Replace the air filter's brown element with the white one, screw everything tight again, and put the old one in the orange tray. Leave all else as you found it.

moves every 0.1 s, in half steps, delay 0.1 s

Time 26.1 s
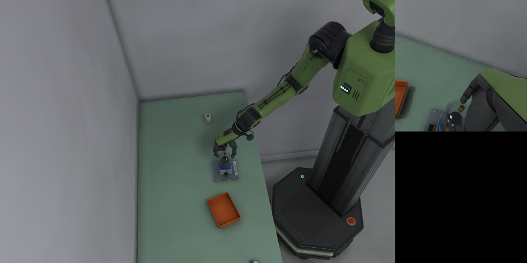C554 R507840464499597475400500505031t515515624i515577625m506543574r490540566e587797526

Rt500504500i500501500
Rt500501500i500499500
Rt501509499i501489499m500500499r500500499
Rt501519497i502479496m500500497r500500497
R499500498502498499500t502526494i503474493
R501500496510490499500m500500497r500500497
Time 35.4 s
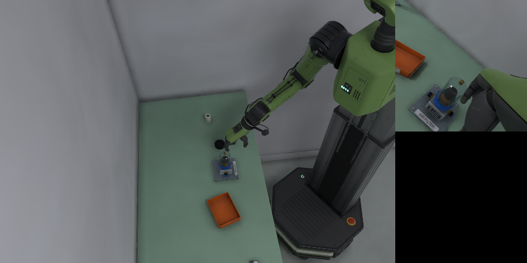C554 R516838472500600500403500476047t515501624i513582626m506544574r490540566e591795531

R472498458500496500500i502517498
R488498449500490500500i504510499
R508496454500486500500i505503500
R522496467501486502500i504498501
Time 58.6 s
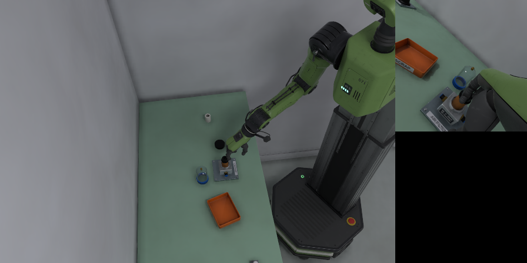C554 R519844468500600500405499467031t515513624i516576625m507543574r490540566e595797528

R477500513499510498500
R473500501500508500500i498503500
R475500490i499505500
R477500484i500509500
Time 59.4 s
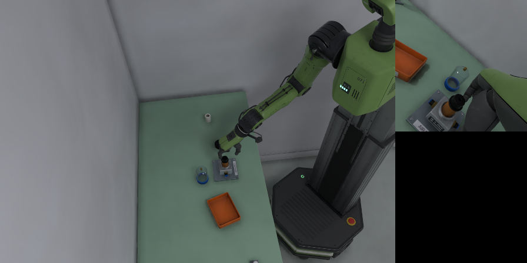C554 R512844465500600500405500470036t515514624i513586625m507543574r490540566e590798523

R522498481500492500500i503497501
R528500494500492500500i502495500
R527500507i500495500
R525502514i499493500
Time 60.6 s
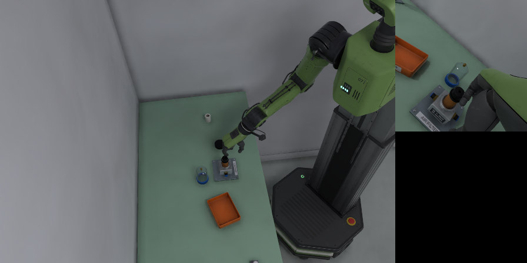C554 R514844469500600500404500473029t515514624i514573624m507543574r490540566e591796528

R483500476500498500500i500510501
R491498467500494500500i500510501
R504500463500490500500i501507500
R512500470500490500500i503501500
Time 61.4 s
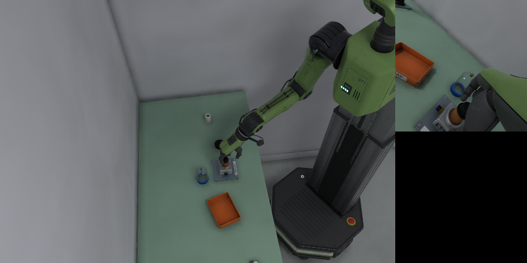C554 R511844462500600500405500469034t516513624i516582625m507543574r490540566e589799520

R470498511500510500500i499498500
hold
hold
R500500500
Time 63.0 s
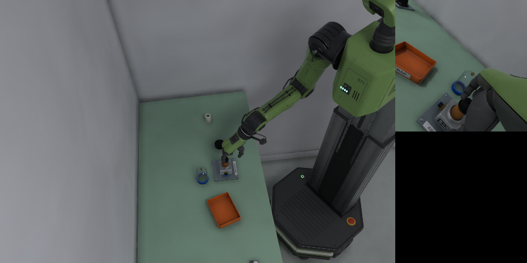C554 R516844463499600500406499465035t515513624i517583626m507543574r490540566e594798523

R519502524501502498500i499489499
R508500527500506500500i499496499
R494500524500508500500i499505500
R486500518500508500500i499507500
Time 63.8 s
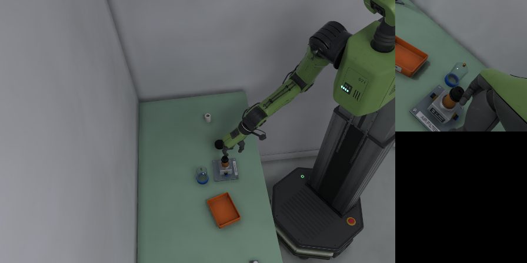C554 R514844470500600500404500473031t515514624i515575625m507543574r490540566e591796528

R484500473500496500500i500510501
R494500472502494499500i501507500
R505502474500492500500
R513500478500492500500i502499500
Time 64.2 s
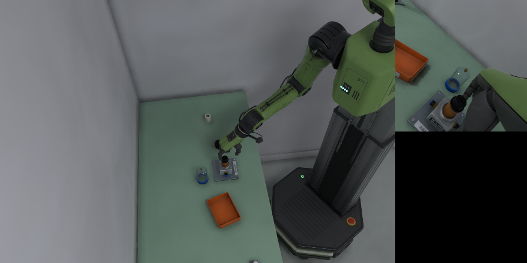C554 R512844465500600500405500470037t515514624i514588625m507543574r490540566e590798523

R521500486500492500500i501496500
R525500493500492500500i501494500
R528500503i500492500
R527500513i500490500
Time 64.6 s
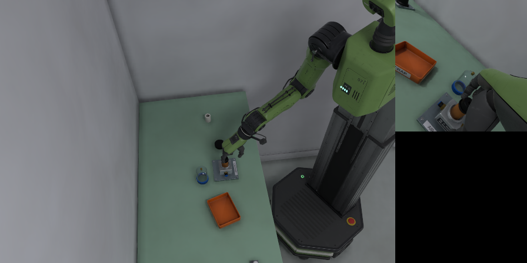C554 R516844463500600500406499465037t515513624i516588625m507543574r490540566e593798523

R519500524500502500500i499489500
R509502531500506500500i499490500
R496502530501508498500i498493500
R484500525499510498500i498498500
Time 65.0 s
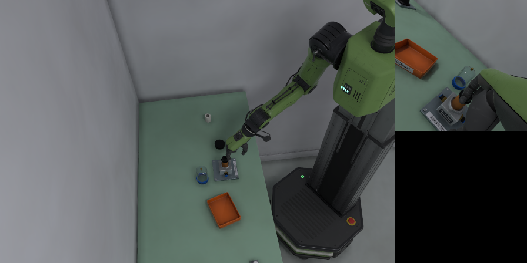C554 R519844468500600500405500468031t515513624i516576625m507543574r490540566e595797528

R475500513500510500500i499501500
R472500504500508500500i499504500
R475498492i500506500
R476498482i500509500
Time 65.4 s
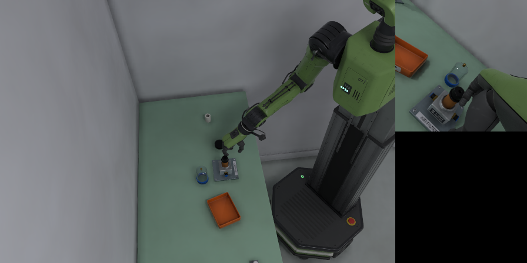C554 R514844470500600500404500473029t515514624i515573625m507543574r490540566e591796528

R483500476500496500500i500510500
R493498467500492500500i501509501
R508500469500492500500i502503501
R514500475500492500500i502499501
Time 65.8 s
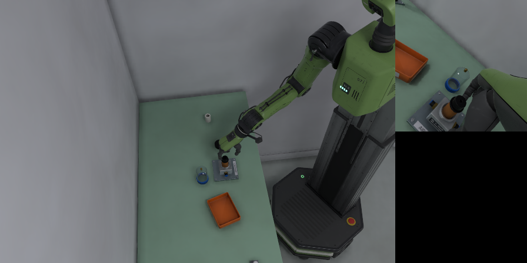C554 R512844464500600500405500470036t515514624i515586625m507543574r490540566e590798523

R505500482500494500500i501496500
R492500486i500495500
R472500497500504500500i500496500
R461500509500512500500
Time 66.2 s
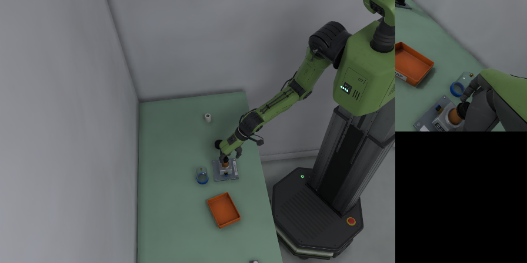C554 R511844462500600500405500468034t515513624i516581626m507543574r490540566e588799520

R470498511i499499500
hold
hold
hold
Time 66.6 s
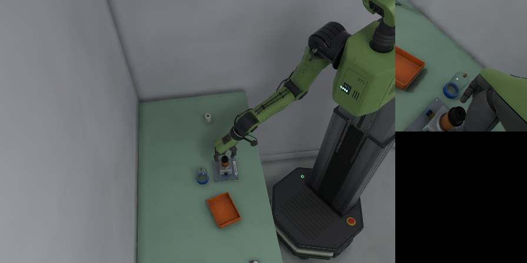C554 R507844463500600500404500472033t515514624i515581626m507543574r490540566e585798520

R500500500t499504501i500496500
Rt500505501i501495500
Rt500504500i501495500
Rt500505500i500494500
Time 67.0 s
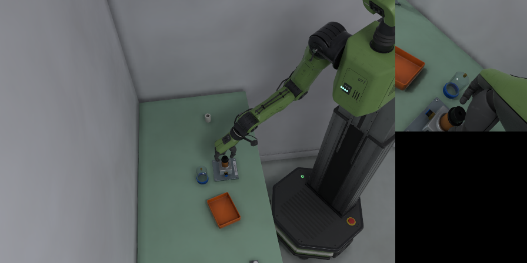C554 R507844464500600500404500472027t515518625i515576626m507543574r490540566e586798520

Rt500504500i500494500
Rt500504500i500494500
Rt500505500i500494500
Rt500505500i500494500
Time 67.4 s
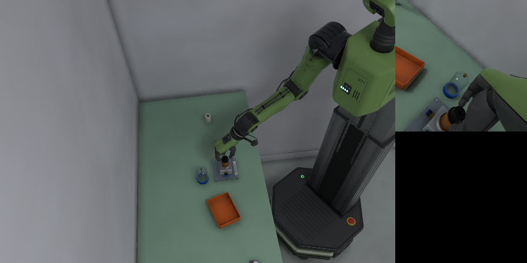C554 R507844464500600500404500472018t515523625i515569626m507543574r490540566e586798520

Rt500505500i500494500
Rt500505500i500494500
Rt500505500i500499500
Rt500505500i500499499
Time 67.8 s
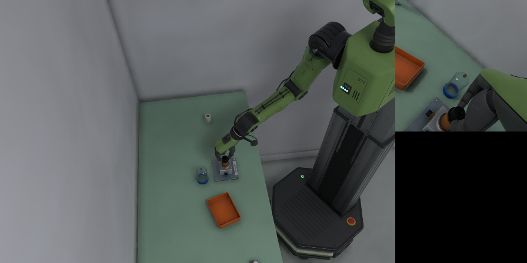C554 R507844463500600500404500472011t515528625i515565626m507543574r490540566e585798520

Rt500504499i501492498
Rt501507498i502487497m500500498r500500498
R498496501500502500500t501511496i502484495m500500497r500500497
R493478506500506500500i502485496m500500497r500500497
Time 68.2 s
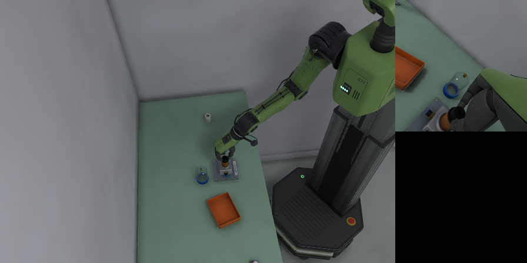C554 R507844464500600500404500473010t515529625i515563626m507543572r490540564e585798520

R483462515500514500500m500500497r500500497
R457468533500524500500t501512497i502488497m500500497r500500497
R431486550500534500500m500500497r500500497
R417496560500538500500
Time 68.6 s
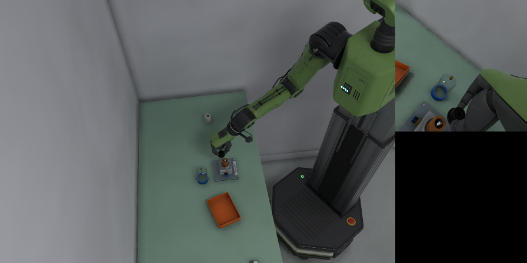C554 R498838470500600500401500489010t515528624i515562626m507544569r490540560e578796523

R418504562500538500500t501513497m500500497r500501497
R427524558500530500500
R435550551500518500500m500500497r500501498
R456578535501502502500
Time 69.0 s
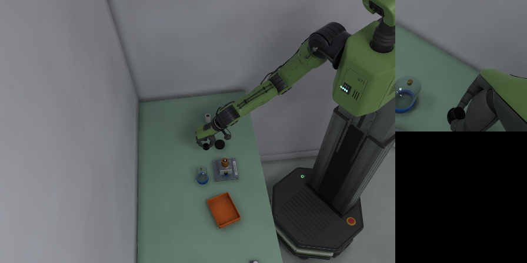C554 R483844481500600500401500511010t515528624i516562626m507544565r490541557e567792523

R477594521500490500500m500501498r500501499
R494590510500486500500
R499572502501486502500
R502552499501490502500
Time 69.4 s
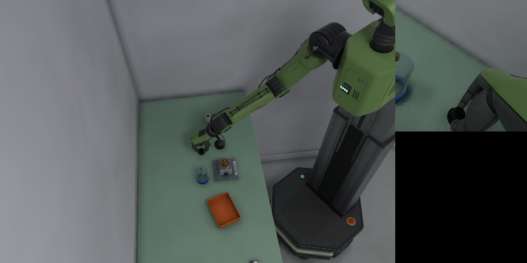C554 R480862484500600500400500503010t515528624i516562626m507545564r490542556e566793519

R502534499500494500500
R500516500
hold
hold
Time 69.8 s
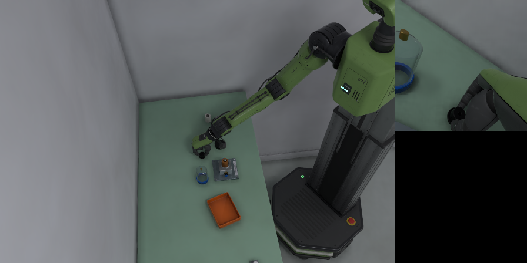C554 R480866484500600500400500500010t515528624i516562626m507545564r490542556e566794517

Rt501509498i501491497m500500499r500501499
Rt500503499i500497499r500501500
Rt500499500i500501500m500500501r500499500
Rt500498500i500502500m500500501r500499501
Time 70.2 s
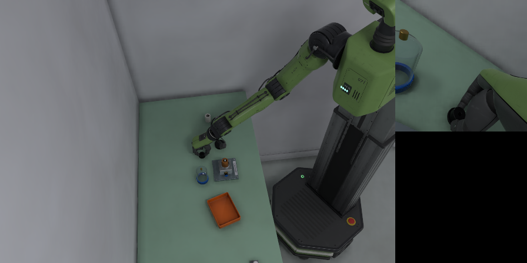C554 R480866484500600500400500500013t515526625i515564626m507545564r490542556e566794517

Rt500497500i500503500
Rt500496500i500504500
Rt500489500i500512500m500501503r500499504
Rt500488500i500515500m499500504r500499505
Rt500492500m499500506r500499506
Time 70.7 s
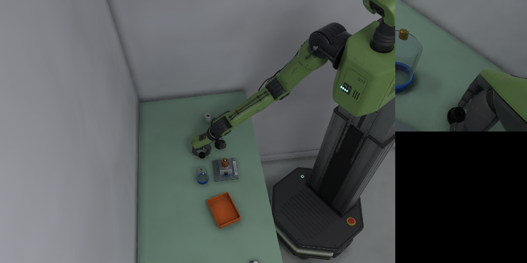C554 R480866484500600500400500500025t515519625i515573626m507545566r490541559e566794517

Rm500500505r500499505
Ri500501500m500499505r500499504
Rm500499504
R500496500501498502500
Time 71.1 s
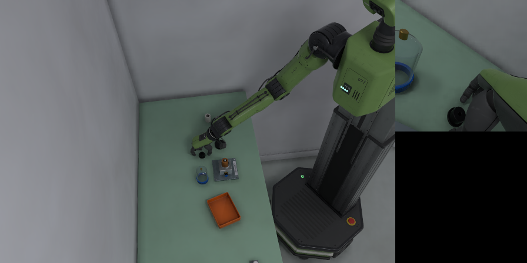C554 R480866484500600500400500500034t515513625i515581626m506544572r490540565e566794517

R500476500499498504500
R501452502500498506500
R502426501501498510500
R506408498499496513500
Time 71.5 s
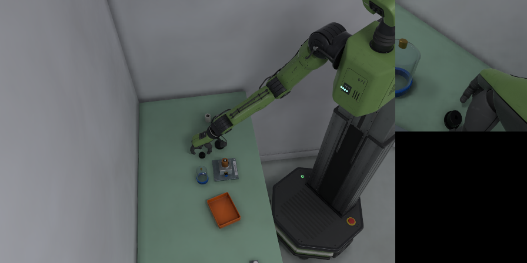C554 R480859484497600500400497499034t515513625i515581626m506544574r490540566e568793522

R514404492500490515500
R524412483499484517500
R537438475499476517500
R549466466498470515500
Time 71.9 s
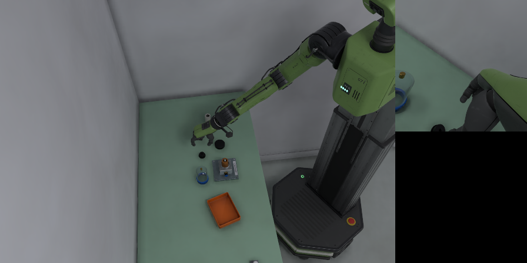C554 R484839481484599498402484488034t515513625i515581626m506544574r490540566e573790533

R555488460497468513500
R560498456497466511500
R566502453495466512500
R570506452493468512500
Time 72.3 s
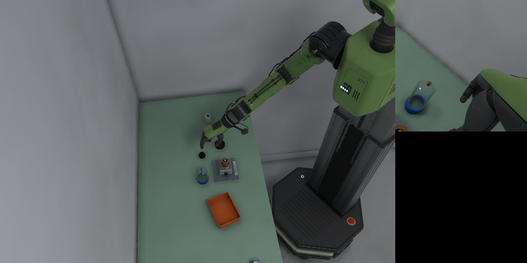C554 R494837474477597492408476468034t515513625i515581626m506544574r490540566e582791536

R568520454493472512500
R560538461494478510500
R539550475496486507500
R518554489
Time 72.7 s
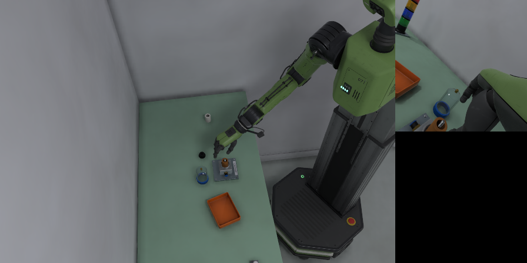C554 R506842464471594484418467453034t515513625i515581626m506544574r490540566e594794533

R506544498
R502530499
R502514499500500500500
hold
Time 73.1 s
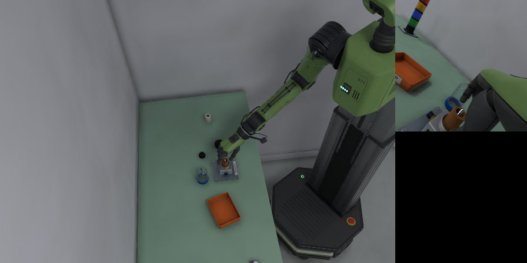C554 R507851464471594483419466452034t515513625i515581626m506544574r490540566e595796530

hold
hold
Rt500504500i500496500
Rt500505500
Rt500505500i500494500
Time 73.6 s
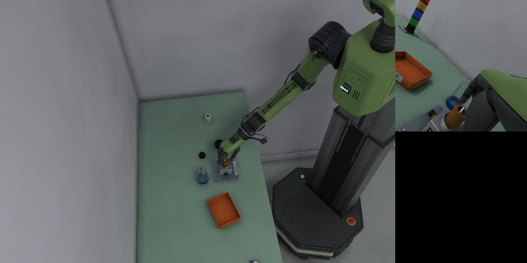C554 R507850464471594483419466452030t515516625i515578626m506544574r490540566e595796530

Rt500504500i500493500
Rt500504500i500493500
Rt500504500i500493500
Rt500504500i500493500
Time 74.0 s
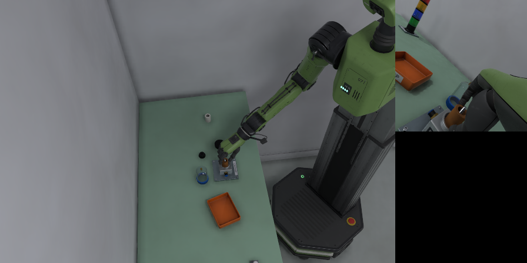C554 R507850464471594483419466452021t515521625i515570626m506544574r490540566e595796530

Rt500505500i500492500
Rt500505500i500492499
Rt500502500i500498499
Rt500505499i501493498
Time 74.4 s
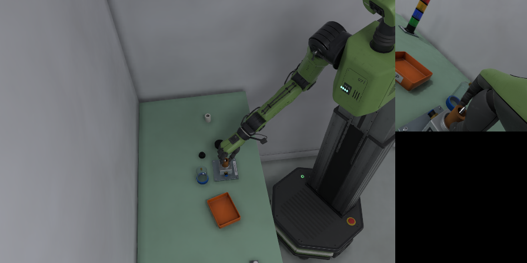C554 R507850464471594482419466452015t515524625i515564626m506544574r490540566e595796530

Rt501510498i502489497m500500497r500501498
R500496500t501511497i502488497r500500497
R500476500t501512497i501488497m500500497r500500497
R499452498m500500497r500500497
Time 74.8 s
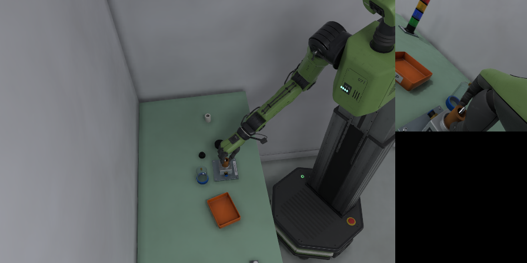C554 R507848464471594482419466452014t515524624i516562626m506544571r490540563e595795531

R498428494500502500500m500500497r500500497
R497418482t501511498m500500497r500500497
R494440450
R489472416501498498500m500500497r500501497
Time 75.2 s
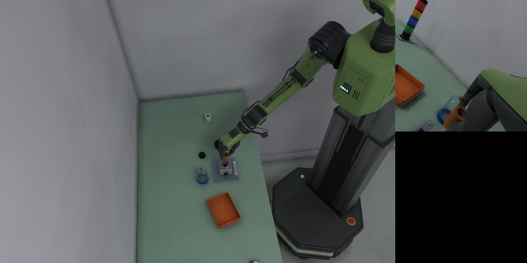C554 R507834459470594483419466453014t515524625i515562626m506544568r490540559e593795531

R486492396501496498500
R485496394501492498500
R487498396501490498500t501512497i502490497m500500497r500501499
R488500397501488498500
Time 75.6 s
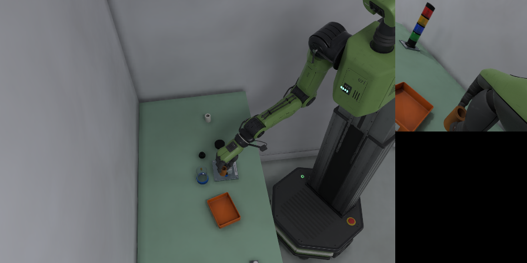C554 R503833438473595483420468449014t515524625i515562626m507544565r490542557e591801506

R488504397500486500500
R488512397500486500500m500501499r500501499
R489536410501488498500
R490562428503490495500
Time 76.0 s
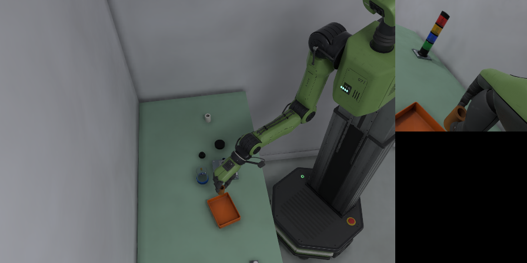C554 R501837417476595481425469441014t515524624i516562626m507545563r490543556e587800487

R494580458503494495500
R498586480503498495500
R500580494
R501564498501500498500
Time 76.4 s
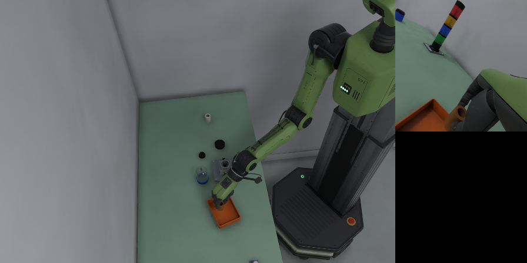C554 R500855411479596483426473438014t515524624i516562626m507545562r490543556e582798481

R501544502
R501528502
R501514502
hold
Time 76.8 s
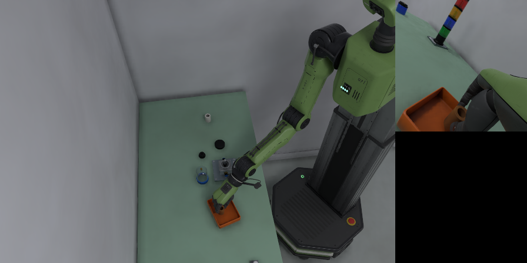C554 R500861411480597483426474438014t515524624i516562626m507545562r490543556e580798480

hold
Rt502509499i501492498
Rt500503499i500497499
Rt500499500i500501500
